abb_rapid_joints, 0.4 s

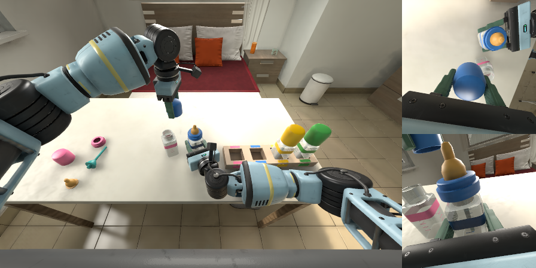R joints 83 22 -95 104 -30 -63 -86, 560 28 53, 91 37 -17, 37 -93 0, 51. L joints 117 17 -78 70 85 -101 -46, 602 98 185, 0 0 -100, -99 15 0, 55. Torso joints 388. Base. Head 0 49. Camera 199 0 508, 66 0 -75, 0 -100 0
T_ROB_R: MoveAbsJ [82.6,21.8,-94.5,104.0,-29.8,-63.4,-85.8], vmax, fine, tool0;
T_ROB_R: g_MoveTo 51.2;
T_ROB_L: MoveAbsJ [117.3,16.7,-77.9,69.8,84.8,-100.8,-45.9], vmax, fine, tool0;
T_ROB_L: g_MoveTo 55.1;
Set_torso [387.6];
Set_base [0.0,0.0,0.0];
Set_head [0.1,48.6];

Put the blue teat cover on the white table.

T_ROB_R: g_MoveTo 40.2;
T_ROB_L: MoveAbsJ [116.5,17.9,-78.5,60.6,83.1,-98.7,-72.7], vmax, fine, tool0;
T_ROB_L: g_MoveTo 43.8;
Set_base [-0.1,-0.1,0.0];
